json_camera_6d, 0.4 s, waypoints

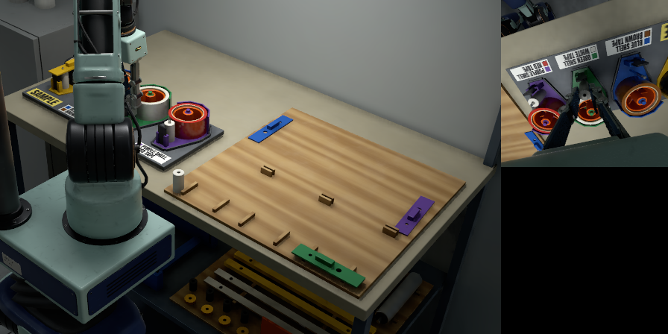R -292 -169 1736, 0 78 63, -79 -38 48, 23. Base. Camera 954, 7 -82 -57
{"arm": {"position": [-0.292, -0.169, 1.736], "rotation": [-0.612, 0.501, -0.613, -0.791, -0.383, 0.477], "gripper": 0.023}, "base": [0.000, 0.000, 0.000]}

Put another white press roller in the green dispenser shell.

{"arm": {"position": [-0.295, -0.152, 1.748], "rotation": [-0.611, 0.499, -0.614, -0.792, -0.384, 0.476], "gripper": 0.000}, "base": [0.000, 0.000, 0.000]}
